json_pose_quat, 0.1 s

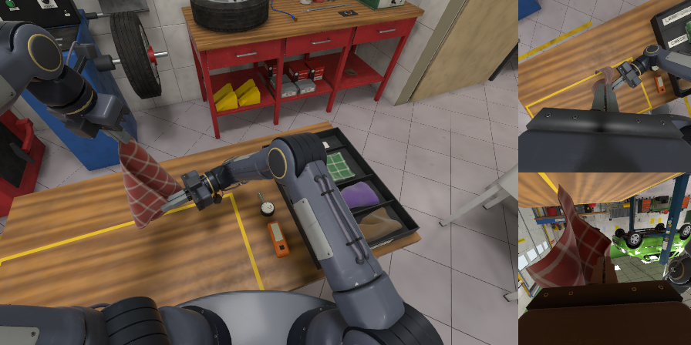R 386 263 169, -55 83 -2, -83 -55 0, 2. L 424 295 395, 31 -6 -95, -18 -98 0, 2. Base. Head 0 52. Camera 48 2 757, 61 0 -79, 0 -100 0
{"right": {"position": [0.386, 0.263, 0.169], "rotation": [0.330, -0.628, 0.339, 0.618], "gripper": 0.002}, "left": {"position": [0.424, 0.295, 0.395], "rotation": [0.015, 0.984, -0.087, 0.156], "gripper": 0.002}, "base": [0.000, 0.000, 0.000], "head": [0.001, 0.909]}

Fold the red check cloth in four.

{"right": {"rotation": [0.331, -0.628, 0.338, 0.618], "gripper": 0.000}, "left": {"position": [0.424, 0.295, 0.396], "gripper": 0.000}}
